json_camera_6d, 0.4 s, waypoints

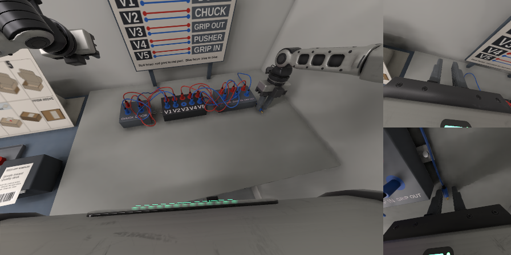R 325 -97 590, -4 68 73, 99 -10 14, 23. L -330 -238 418, -18 -28 94, 97 -20 12, 23. Base. Head -3 57. Camera 462, 0 -54 -84
{"right": {"position": [0.325, -0.097, 0.590], "rotation": [-0.167, -0.725, 0.669, 0.985, -0.097, 0.141], "gripper": 0.023}, "left": {"position": [-0.330, -0.238, 0.418], "rotation": [-0.150, -0.940, -0.305, 0.973, -0.196, 0.124], "gripper": 0.023}, "base": [0.000, 0.000, 0.000], "head": [-0.059, 1.001]}

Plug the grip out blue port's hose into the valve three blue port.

{"right": {"position": [0.325, -0.096, 0.593], "rotation": [-0.168, -0.725, 0.668, 0.985, -0.098, 0.141], "gripper": 0.023}, "left": {"position": [-0.330, -0.238, 0.418], "rotation": [-0.147, -0.938, -0.313, 0.973, -0.194, 0.123], "gripper": 0.023}, "base": [0.000, 0.000, -0.001], "head": [-0.057, 0.998]}
